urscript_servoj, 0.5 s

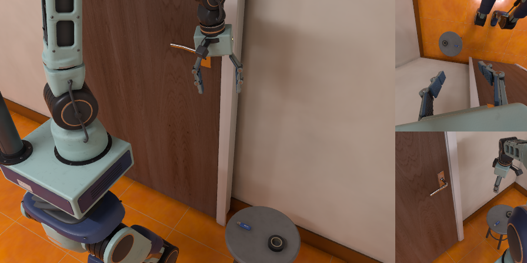R joints 30 4 -3 119 -2 50 -54, 368 -226 1069, 9 -9 -99, -38 92 -11, 96. Torso joints 380. Camera -448 -639 1702, 64 39 -66, 51 -86 -1
servoj([0.5229, 0.0754, -0.0506, 2.0773, -0.0271, 0.8670, -0.9506])
rq_move(77)
set_torso([0.380])

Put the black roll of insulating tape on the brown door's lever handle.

servoj([0.6423, 0.2580, -0.0461, 2.2138, -0.0268, 0.4211, -1.4131])
